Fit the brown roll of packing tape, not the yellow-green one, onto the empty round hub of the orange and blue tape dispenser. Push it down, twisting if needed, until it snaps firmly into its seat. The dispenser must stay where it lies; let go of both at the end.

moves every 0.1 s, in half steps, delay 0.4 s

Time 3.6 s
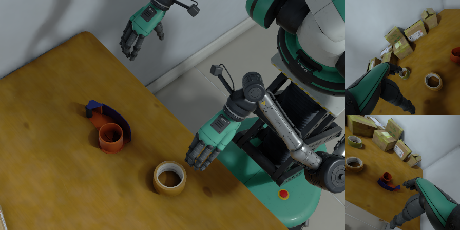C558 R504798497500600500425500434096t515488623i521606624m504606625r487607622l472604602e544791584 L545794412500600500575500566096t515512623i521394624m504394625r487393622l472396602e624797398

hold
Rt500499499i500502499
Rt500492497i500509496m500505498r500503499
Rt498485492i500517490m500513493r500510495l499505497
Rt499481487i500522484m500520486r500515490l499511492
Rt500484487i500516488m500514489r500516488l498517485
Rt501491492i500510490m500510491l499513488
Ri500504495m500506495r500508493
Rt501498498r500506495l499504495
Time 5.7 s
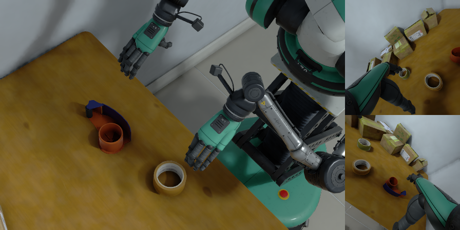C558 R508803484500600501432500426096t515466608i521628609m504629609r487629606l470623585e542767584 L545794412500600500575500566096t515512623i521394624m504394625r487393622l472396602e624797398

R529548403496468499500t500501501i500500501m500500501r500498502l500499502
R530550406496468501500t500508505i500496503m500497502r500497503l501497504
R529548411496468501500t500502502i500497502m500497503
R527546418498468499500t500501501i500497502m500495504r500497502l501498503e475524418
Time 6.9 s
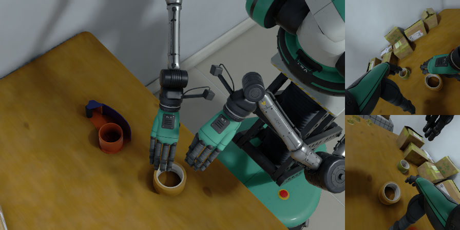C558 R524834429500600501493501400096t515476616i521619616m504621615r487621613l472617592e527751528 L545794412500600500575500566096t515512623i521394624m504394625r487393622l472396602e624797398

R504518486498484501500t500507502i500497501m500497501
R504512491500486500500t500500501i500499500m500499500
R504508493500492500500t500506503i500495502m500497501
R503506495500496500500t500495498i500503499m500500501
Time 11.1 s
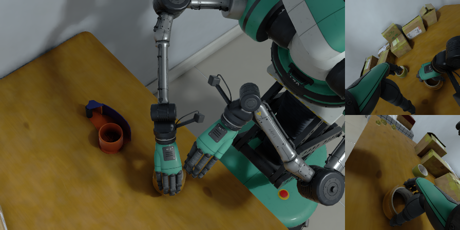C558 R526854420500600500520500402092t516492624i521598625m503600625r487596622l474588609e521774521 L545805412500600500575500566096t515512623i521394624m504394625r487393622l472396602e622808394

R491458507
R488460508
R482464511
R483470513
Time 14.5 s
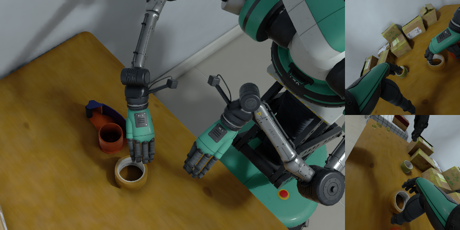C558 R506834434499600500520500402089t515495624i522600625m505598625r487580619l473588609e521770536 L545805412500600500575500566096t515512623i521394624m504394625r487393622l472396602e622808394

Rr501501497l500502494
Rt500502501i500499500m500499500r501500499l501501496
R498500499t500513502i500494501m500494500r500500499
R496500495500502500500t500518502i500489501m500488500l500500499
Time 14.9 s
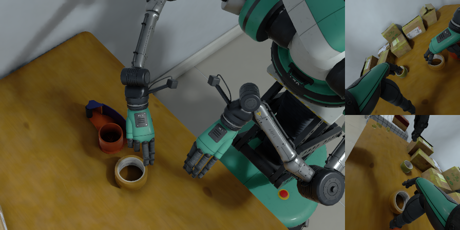C558 R506834434499600500520500402096t515488623i523606624m506607625r489540568l478538565e521770536 L545805412500600500575500566096t515512623i521394624m504394625r487393622l472396602e622808394

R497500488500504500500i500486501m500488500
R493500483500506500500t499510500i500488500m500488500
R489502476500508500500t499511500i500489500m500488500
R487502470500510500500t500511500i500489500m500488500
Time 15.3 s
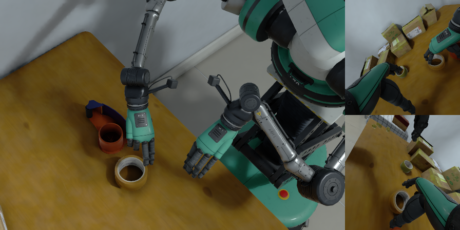C558 R505834434500600500520500402091t515496624i523601625m506602625r490540566l479539560e521770536 L545805412500600500575500566096t515512623i521394624m504394625r487393622l472396602e622808394

R486502466500512500500t500504500i500490500m500488500
R484502465498514501500t500502500i500495500m500495500
R484502465498514501500t500499500i501500500m501500500
R486502465500512500500t501511498i500495499m500496499r500500499l501500498
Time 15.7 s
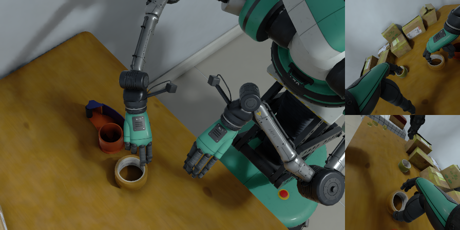C558 R504834431500600500516500401062t515510625i523586626m506588625r490540566l478539560e521770532 L545805412500600500575500566096t515512623i521394624m504394625r487393622l472396602e622808394

R486504465500512500500t500501500i500498500m500497500r501500500l501500500
R486502465498512501500t500508499i500494500m500494499r500500499l500500499
R487500470499510502500t500497500i500501500m500501500r500500501l500500501
R489500476501510502500t500497500e501516481
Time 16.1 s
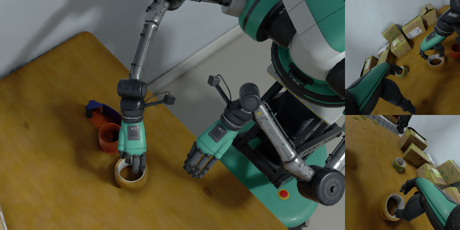C558 R500835422500600500505500400048t515516625i524578626m506579625r490540566l478539560e522770523 L545805412500600500575500566096t515512623i521394624m504394625r487393622l472396602e622808394

R493502481500508500500e497528488
R494502487e498522492
R496498493e498514494
R499498498
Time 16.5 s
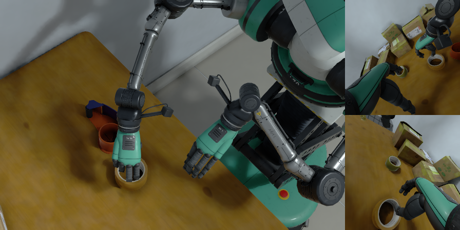C558 R497835415500600500497500400039t515521624i524574625m506575625r490540566l479539560e522771516 L545805412500600500575500566096t515512623i521394624m504394625r487393622l472396602e622808394

R502500499500502500500
hold
hold
hold
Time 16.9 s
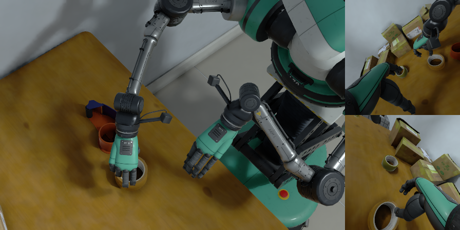C558 R496836413500600500494500400044t515518624i523576625m506577625r490540566l479539560e522775515 L545805412500600500575500566096t515512623i521394624m504394625r487393622l472396602e622808394

R500508500 L500508500
R500526500e494522500 L498526499e496522493
R499546498e487538499 L498544499501500498500e493534481
R498560499501500498500e484546500 L497556497e494540473
R495552497e484540502 L497550497e498530469
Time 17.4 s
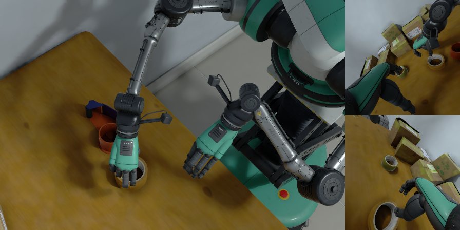C558 R496836412500600500493500400044t515518624i523576625m506577625r490540566l479539560e522775515 L545805412500600500575500566096t515512623i521394624m504394625r487393622l472396602e622808394

R501544502e484538502 L502544499e498528471
R502532501e487534504 L503534503e495524474
R502522501e487528506 L503524503e493518475
R501510502499500502500e490522509 L503512503501500502500e488514479
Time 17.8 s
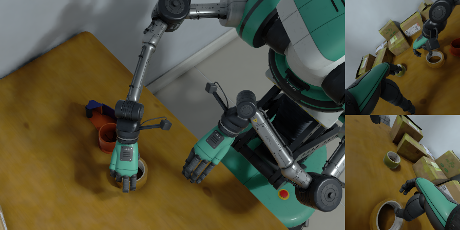C558 R496847412501600501493501400044t515517624i523576625m506577625r490540566l479539560e519784515 L544815411501600501575499566096t515512623i521394624m504394625r487393622l472396602e622816389

R501496502 L503498503499500502500
hold
hold
hold
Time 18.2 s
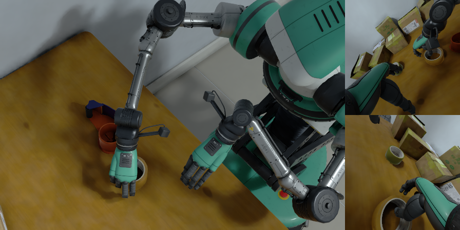C558 R496854412501600500493500400044t515517624i523576625m506577625r490540566l479539560e516790516 L545823411500600501575499566096t515512623i521394624m504394625r487393622l472396602e620820384

L499504498
Rt500501500
R502504499t501509499i500496500m500496500r500500499l500500499
R502504499500498500500t500502500i500499500m500499500
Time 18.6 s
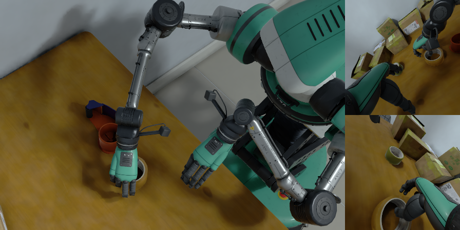C558 R496853413500600500493500400044t515517624i523576625m506577625r490540566l479539560e516790517 L545822412499600500575501566096t515512623i521394624m504394625r487393622l472396602e619820384

R502504499t500504500i500496500m500496500
Rt499502500i500496500m500496500
Rm500496500r500500501
Rt500503500i500496500m500496500
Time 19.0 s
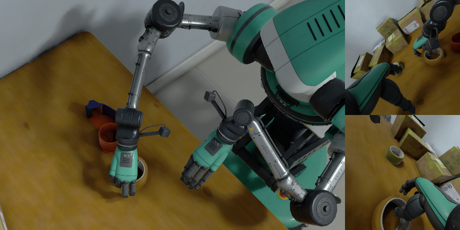C558 R496854412500600500493500400037t516522624i523574625m506575625r490540566l479539560e516790517 L545822412499600500575500566096t515512623i521394624m504394625r487393622l472396602e619820384

Rt500503500i500496500m500496500
Rt500503500i500496500m500496500
Rt500503500i500496500m500496500
Rt500503500i500496500m500496500
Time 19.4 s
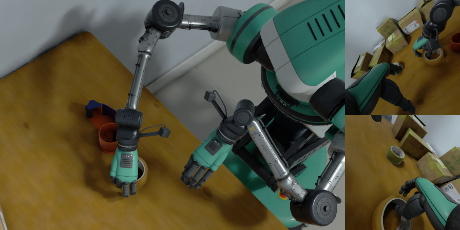C558 R496854412500600500494500400031t515524624i523570625m506571625r490540566l478539559e516791516 L545822412499600500575500566096t515512623i521394624m504394625r487393622l472396602e619820384

Rt500503500i500496500m500496500
Rt500503500i500496500m500496500
Rt500503500i500496500m500496500
Rt500504500i500496500m500496500
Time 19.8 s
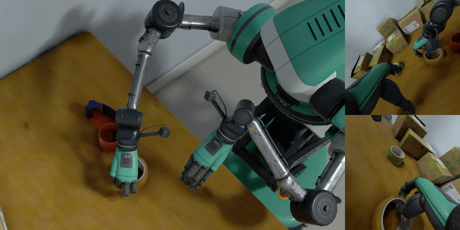C558 R496854412500600500494500400023t515527624i523565625m506566625r490540566l478539559e516791516 L545822412499600500575500566096t515512623i521394624m504394625r487393622l472396602e619820384

Rt500504500i500495500m500496500
Rt500504500i500495500m500495500
Rt500504500i500495500m500495500
Rt500508497i499496498m500497498r500500499
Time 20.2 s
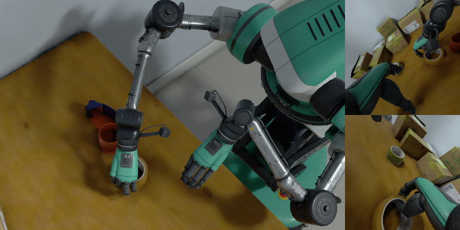C558 R496854412500600500494500400014t515531624i524560625m506560625r490540566l478539559e516791516 L545822412499600500575500566096t515512623i521394624m504394625r487393622l472396602e619820384

Rt502523491i498490495m499491494r500500497l500500498
Rt505535482i496483492m499485491l501500497
Rt505536480i496482491m499483490r500500497
Rt505536481i496481491r500500497l501501497
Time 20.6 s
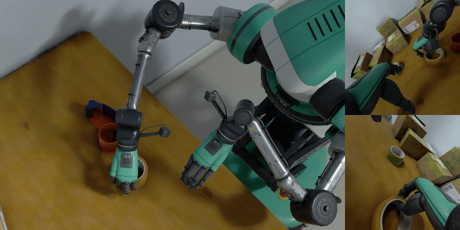C558 R496854412500600500494500400008t515534625i524556626m506557626r490540566l478539559e516791516 L545822412499600500575500566096t515512623i521394624m504394625r487393622l472396602e619820384

Ri497480491m499483491r500500497
Rr500500497l500500498
Ri493482492r500500497l500500498
hold
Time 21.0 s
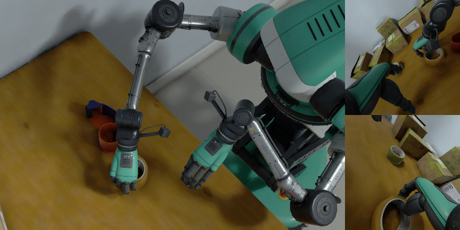C558 R496854412500600500494500400004t515537623i522556625m506556624r490540563l479539556e516791516 L545822412499600500575500566096t515512623i521394624m504394625r487393622l472396602e619820384

Rt507536480i491484492m503483490r500501498l500501498
hold
hold
R500494500i492482491m501482490r499501499l500501499
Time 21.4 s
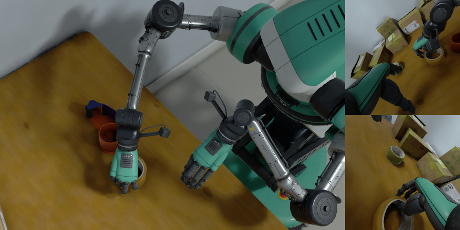C558 R496854412500600500494500400003t514536624i529552624m502556624r490540559l479540553e516791516 L545822412499600500575500566096t515512623i521394624m504394625r487393622l472396602e619820384

R500490500
R500482500
R502476501t506536481i495479490m500483491r500501499
R501472502
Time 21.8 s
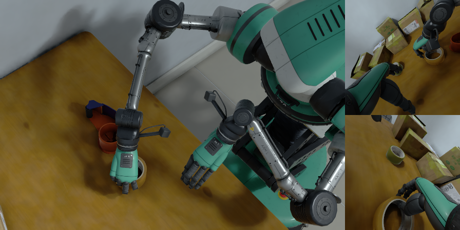C558 R496854412500600500494500400004t515536623i527554625m504556625r490541558l478541552e516791516 L545822412499600500575500566096t515512623i521394624m504394625r487393622l472396602e619820384

R499468502
R499466502
R499466502
R499466504
